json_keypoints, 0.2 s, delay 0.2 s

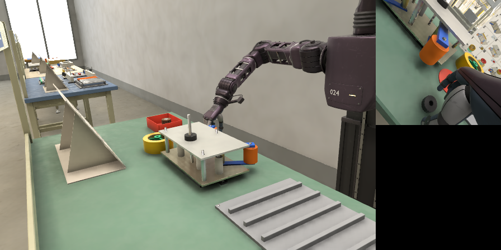R 357 -396 30, 0 0 -100, 98 19 0, 35, tips 13 7 105, 13 72 106, 5 37 63, -8 33 55, -18 33 50. Base. Camera 968 615 445, -42 -86 -30, -89 46 -7
{"arm": {"points": [357.6, -396.2, 149.8, 330.2, -401.4, 29.9, 384.2, -391.2, 29.7], "thumb": [13.1, 7.0, 104.7], "index": [12.8, 72.3, 105.5], "middle": [5.1, 36.7, 62.8], "ring": [-8.3, 33.5, 55.3], "little": [-17.6, 32.6, 50.2]}, "base": [0.0, 0.0, 0.000]}

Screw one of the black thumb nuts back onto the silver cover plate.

{"arm": {"points": [357.7, -396.2, 135.4, 333.1, -400.9, 15.5, 381.6, -391.8, 15.3], "thumb": [13.2, 8.7, 104.8], "index": [12.7, 69.8, 105.8], "middle": [5.1, 36.7, 61.7], "ring": [-8.4, 33.4, 55.2], "little": [-17.6, 33.6, 50.2]}, "base": [0.1, 0.0, 0.000]}
